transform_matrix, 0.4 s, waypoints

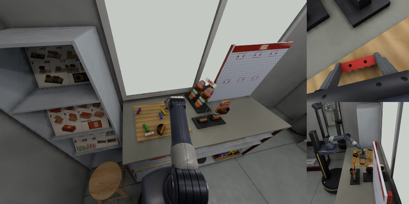R 624 -274 27, -17 -59 -79, -96 29 -1, 77. Base. Head -12 43. Camera 23 136 843, 72 -15 -68, -20 -98 0
matrix: -0.231 -0.957 -0.173 0.624 -0.752 0.288 -0.593 -0.274 0.618 -0.007 -0.786 0.027; gripper: 0.077
base: 0.000 0.000 0.000
head: -0.205 0.749

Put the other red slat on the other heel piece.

matrix: -0.229 -0.957 -0.176 0.625 -0.752 0.289 -0.592 -0.274 0.618 -0.003 -0.786 0.036; gripper: 0.064
